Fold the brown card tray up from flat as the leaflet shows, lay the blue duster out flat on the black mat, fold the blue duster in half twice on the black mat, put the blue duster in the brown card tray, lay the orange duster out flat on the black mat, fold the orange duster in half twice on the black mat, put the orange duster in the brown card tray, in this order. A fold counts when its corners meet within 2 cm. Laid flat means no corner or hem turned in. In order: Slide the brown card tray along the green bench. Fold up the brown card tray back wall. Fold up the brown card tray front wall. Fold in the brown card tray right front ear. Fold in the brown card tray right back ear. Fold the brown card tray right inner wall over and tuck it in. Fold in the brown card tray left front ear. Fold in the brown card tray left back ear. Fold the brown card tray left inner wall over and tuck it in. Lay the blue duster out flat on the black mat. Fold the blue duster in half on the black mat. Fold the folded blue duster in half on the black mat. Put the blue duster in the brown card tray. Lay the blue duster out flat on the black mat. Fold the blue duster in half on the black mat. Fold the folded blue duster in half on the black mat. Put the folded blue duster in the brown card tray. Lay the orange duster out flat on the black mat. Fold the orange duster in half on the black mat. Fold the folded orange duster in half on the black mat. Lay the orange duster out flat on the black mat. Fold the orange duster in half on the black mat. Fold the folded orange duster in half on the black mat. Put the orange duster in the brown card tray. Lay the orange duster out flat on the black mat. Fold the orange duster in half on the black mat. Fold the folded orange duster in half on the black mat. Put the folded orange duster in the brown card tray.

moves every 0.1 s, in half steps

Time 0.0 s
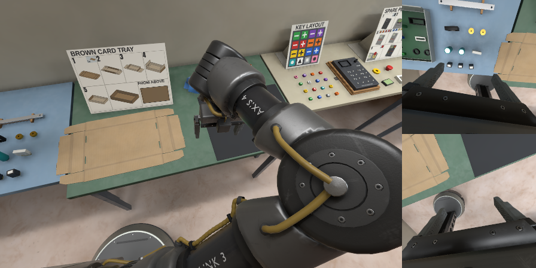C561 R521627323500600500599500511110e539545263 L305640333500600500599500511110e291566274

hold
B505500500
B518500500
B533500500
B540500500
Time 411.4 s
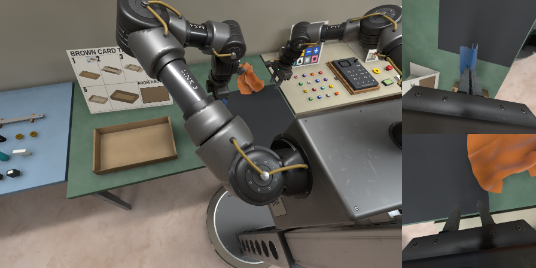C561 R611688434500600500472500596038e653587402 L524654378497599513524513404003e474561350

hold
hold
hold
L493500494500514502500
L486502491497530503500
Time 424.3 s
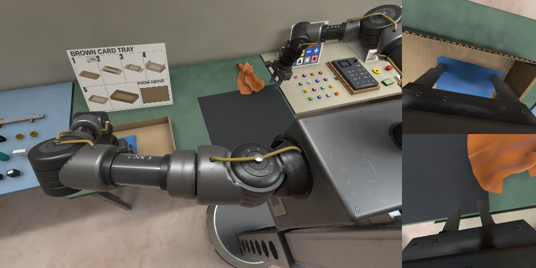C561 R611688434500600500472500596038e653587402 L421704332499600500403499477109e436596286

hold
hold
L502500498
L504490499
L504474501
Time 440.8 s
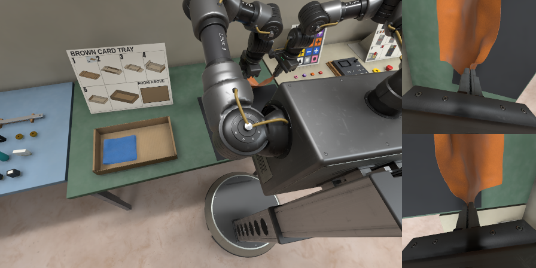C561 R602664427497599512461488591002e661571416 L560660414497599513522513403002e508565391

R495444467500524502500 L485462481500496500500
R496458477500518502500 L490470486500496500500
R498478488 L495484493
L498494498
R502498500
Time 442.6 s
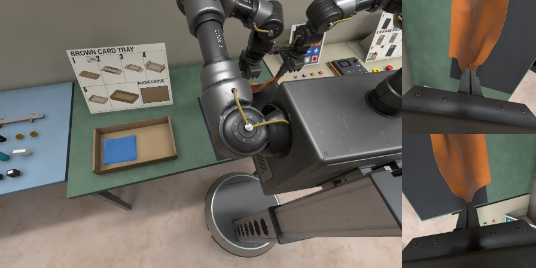C561 R603655417496599513475486596002e660563414 L557655406497599514524514404002e505561389

R509536437 L493534432
R504546428502500500500 L491544423502500500500e505524507
R502552425 L487552423
R500558427 L487560423502500500500
R496564428502500500500e440546506 L488564427e532536516
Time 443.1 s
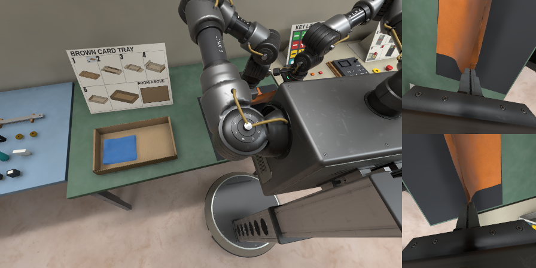C561 R603666401496599515476485596002e654570416 L555666389497599516524516404002e506568391

R492568430e421534501 L488566427e548532516
R492568430502500500500 L490568429502500502500
R491568434 L491568434
R494568438502500500500e429568490 L494568440
R497566447 L497568445502500500500
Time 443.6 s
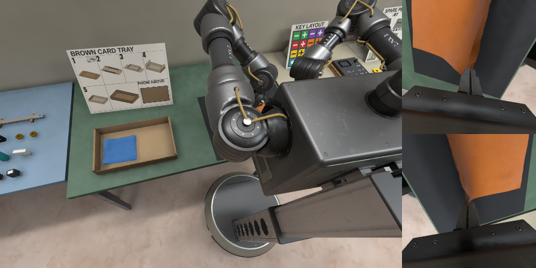C561 R601685383496598517476483595002e635583415 L552685371496598517524518405002e517582395

R498564451502500500500 L499566447
R501558456 L501560456502500500500
R507554461502500502500 L504554462
R507548469 L507548469502500500500
R506538477502500500500 L506538475
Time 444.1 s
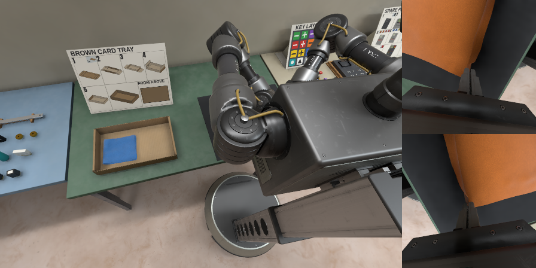C561 R602699374495598518476481595002e625600412 L553699361496598518524519405002e529600395

R505528483 L505528483502500500500
R502518486504500501500 L502518488502500500500
R501510492 L501510494
hold
hold
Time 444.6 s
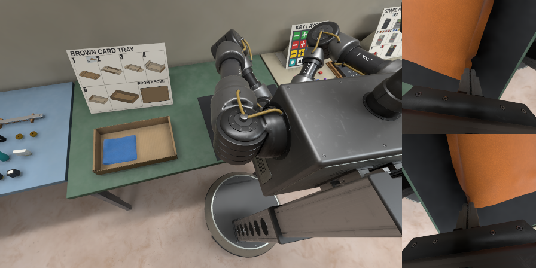C561 R603702371495598520476479595002e621605409 L554702359495598520524520405002e533606394

hold
hold
L500498500502498500500
hold
L500500500
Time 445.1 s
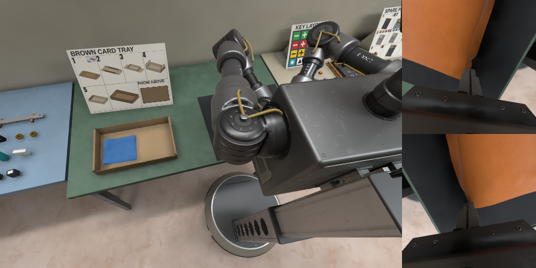C561 R603702371495598520476480595002e621605409 L554702359495598520524521405002e534606394

R504500501 L496502497
R506500499500500500514 L495502495500500500514
R507502495498500500508 L495502491498500500508
R506502489496500499517 L500502488496500499517
R504502487494500499500 L502500486494500499500
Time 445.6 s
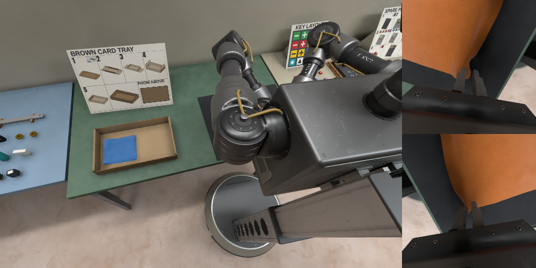C561 R604702370495598518476481595010e622606410 L553702357495598519524519405010e534607394

R503500484494500497509 L504500487494500499506
R505500483494500497500 L503500484492500499500
R505500481492500499500 L505502481492500499500
R505502481490500498500 L505502481490500496500
R505504481490500498500 L508504479490500496500
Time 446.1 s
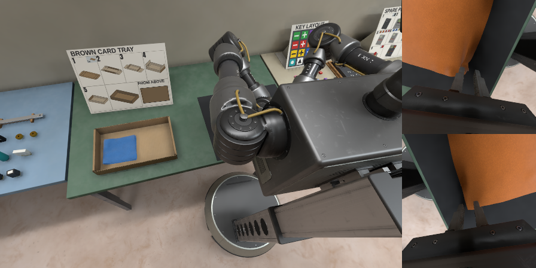C561 R605703366497599512475488596022e623607410 L554702353497599512525512404022e531608394

R505506481490500496500 L505504481490500498500
R503504480490500496500 L503504480490500498500
R503502480492500499500 L505502481492500497500
R505498481492500499505 L505500481494500497505
R505490485494500499500e498488500 L503492484494500499500
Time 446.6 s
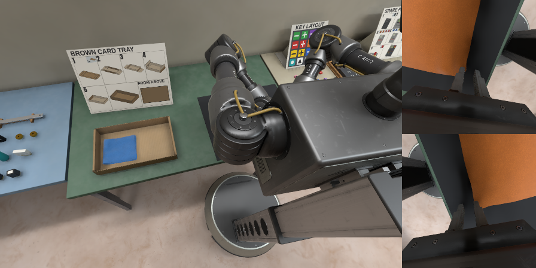C561 R606703361499600504475495597027e625609410 L555703348499600505525505403027e528610393

R504480488494500499508 L502480488494500499508e502478502
R501466494494500499500 L501464494492500499500
R500458498492500497500 L500456500492500499500
R500468502 L500468502494500499500
R500486502496500499500
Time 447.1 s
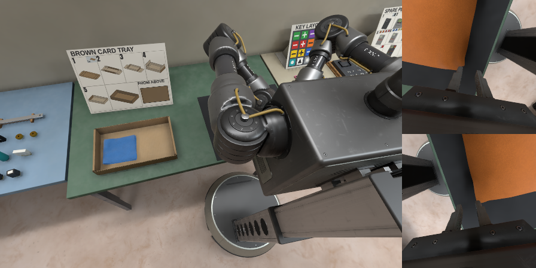C561 R607696360500600500475500597030e626601412 L555695348500600500525500403030e526602395

hold
hold
hold
hold
L494500509500498500495
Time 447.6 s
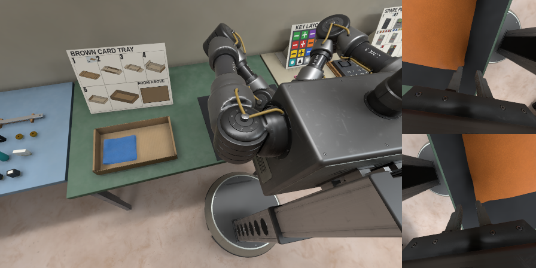C561 R607695360500600499475501597030e627601412 L555696348500600500525500403030e525602395

L489500518498496500486
L483502532498494500500
L479506539498492500491
L479514541498492500500
L483522538498494498500
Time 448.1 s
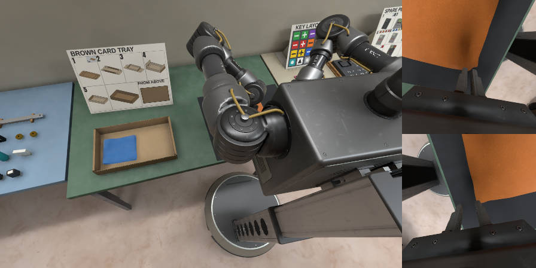C561 R607696360500600499475501597030e627601412 L552697355500600498530498405009e512601394

L487526526
L493526517500498500500
L497524508
L499522504
L500518500
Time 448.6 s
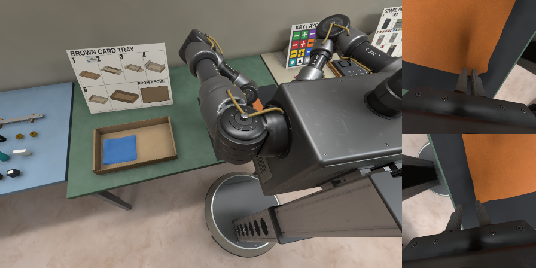C561 R607696360500600499475501597030e627601412 L550704359500600498531498405009e505605392

L500514498500500500506
L503506496
L503502494500500500512
L503502494
L503502492502500500506
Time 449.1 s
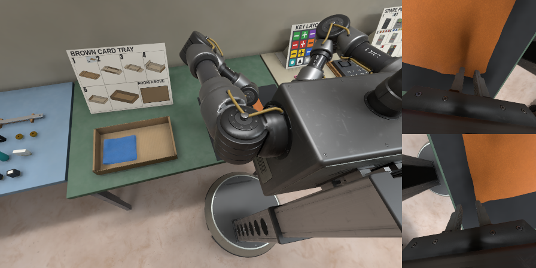C561 R607696360500600499475501597030e627601412 L550704358500600498531498405021e505607391

L502502490
L502502490500500500506
L502502490
L504502490500500500506
L504502490
